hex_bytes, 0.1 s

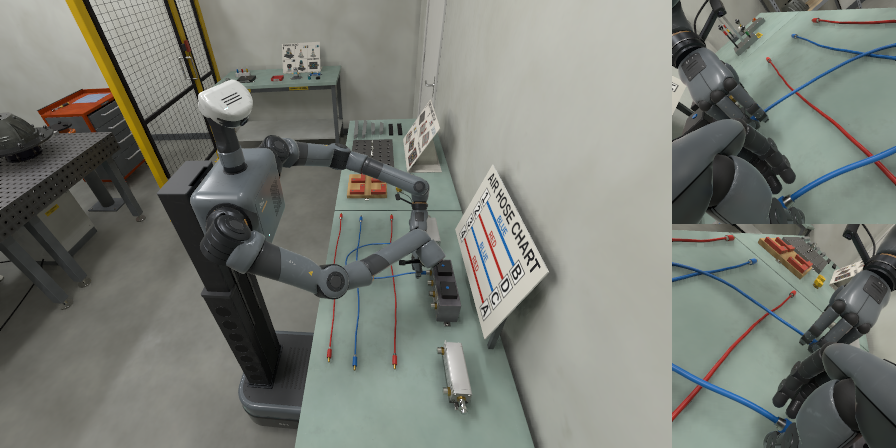R 234 953 837, 0 100 0, 8 0 100, 24, tips 17 27 123, 25 67 124, 6 66 124, -13 40 67. L 251 952 1001, 0 100 0, 12 0 99, 24, tips 17 -26 124, 25 -67 125, 6 -67 125, -13 -40 66. Base. Camera 1012, -5 64 77, 100 8 0

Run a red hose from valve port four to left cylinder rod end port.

8687BF78C8008038BCC3880080080080080080080080080080080080085483379F7F87E872FC1D800800800800800800800800800800800800800800800
